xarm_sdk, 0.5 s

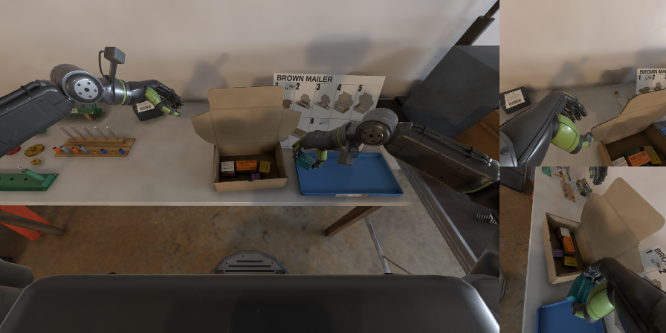R 430 -185 849, 0 0 -100, 61 79 0, 44, tips 15 18 124, 21 77 126, 4 77 125, -13 72 122, -28 74 109. L 548 228 970, 5 -64 -77, -100 -8 0, 33, tips 15 -23 124, 21 -70 126, 4 -70 125, -12 -70 122, -28 -72 109. Base. Head 0 55. Camera 94 0 1301, 57 0 -82, 0 -100 0
right.set_servo_cartesian([430.4, -185.1, 848.9, -180.0, -0.2, 142.3])
right.set_gripper_position(390)
right.move_thumb(14.8, 18.2, 124.1)
right.move_index(20.8, 77.5, 125.6)
right.move_middle(4.2, 77.0, 125.3)
right.move_ring(-13.1, 72.2, 122.2)
right.move_little(-27.9, 73.7, 109.0)
left.set_servo_cartesian([548.4, 227.8, 969.6, 179.9, -40.0, -85.1])
left.set_gripper_position(288)
left.move_thumb(15.0, -22.8, 124.4)
left.move_index(21.0, -70.3, 125.5)
left.move_middle(4.1, -70.4, 124.9)
left.move_ring(-12.1, -70.2, 121.7)
left.move_little(-27.6, -72.5, 109.4)
base.move(0.0, 0.0, 0.0)
head.move(0.1, 55.0)

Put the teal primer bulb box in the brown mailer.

right.set_servo_cartesian([446.1, -141.1, 848.4, -180.1, 0.0, 123.9])
right.set_gripper_position(261)
right.move_thumb(15.4, 39.2, 119.3)
right.move_index(20.3, 64.2, 123.5)
right.move_middle(3.7, 68.7, 123.2)
right.move_ring(-12.8, 70.7, 121.9)
right.move_little(-27.9, 73.5, 109.0)
left.set_servo_cartesian([548.4, 227.9, 969.1, 179.8, -40.0, -85.1])
left.move_thumb(15.5, -22.4, 123.8)
left.move_ring(-12.1, -69.7, 121.2)
left.move_little(-27.7, -72.6, 109.4)
head.move(0.0, 55.0)
